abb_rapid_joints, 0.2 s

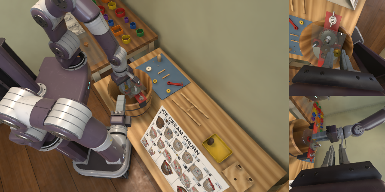R joints 13 22 49 103 -105 -92 97, 330 -27 387, -4 100 0, 0 0 100, 17. L joints -17 3 38 120 0 19 150, 308 116 270, -1 0 -100, -72 -69 0, 23. Torso joints 801. Base. Camera 508 -413 1078, -11 51 -86, 99 8 -8
T_ROB_R: MoveAbsJ [12.5,21.6,48.6,103.2,-105.0,-91.7,96.5], vmax, fine, tool0;
T_ROB_R: g_MoveTo 17.1;
T_ROB_L: MoveAbsJ [-16.7,2.9,38.3,119.9,-0.1,19.3,150.3], vmax, fine, tool0;
T_ROB_L: g_MoveTo 22.8;
Set_torso [800.6];
Set_base [0.0,0.0,0.0];

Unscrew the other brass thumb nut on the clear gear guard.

T_ROB_R: MoveAbsJ [12.6,21.7,48.5,103.1,-105.1,-91.7,96.6], vmax, fine, tool0;
T_ROB_L: MoveAbsJ [-16.8,2.8,38.4,119.9,0.1,18.8,150.5], vmax, fine, tool0;
T_ROB_L: g_MoveTo 0.0;
Set_base [0.1,-0.1,0.0];
